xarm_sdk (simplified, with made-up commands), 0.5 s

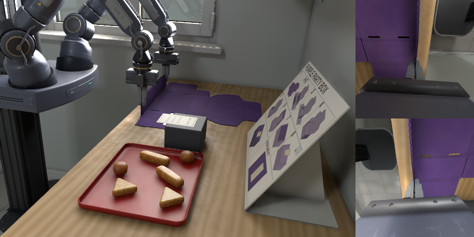R 458 -70 55, 0 -1 -100, 100 7 0, 2. L 449 292 56, 0 0 -100, -100 5 0, 2. Base. Camera 817 -1092 437, -19 90 -38, 97 23 5
right.set_servo_cartesian([458.3, -69.8, 55.0, -179.8, 0.3, 94.0])
right.set_gripper_position(13)
left.set_servo_cartesian([449.1, 292.1, 56.1, 179.9, 0.2, -92.7])
left.set_gripper_position(15)
base.move(0.0, 0.0, 0.0)

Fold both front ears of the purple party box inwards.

right.set_servo_cartesian([503.8, -42.3, 53.2, -180.2, 0.0, 146.7])
right.set_gripper_position(0)
left.set_servo_cartesian([497.0, 265.1, 55.7, 180.0, -0.2, -145.3])
left.set_gripper_position(0)
base.move(0.0, -0.1, 0.0)
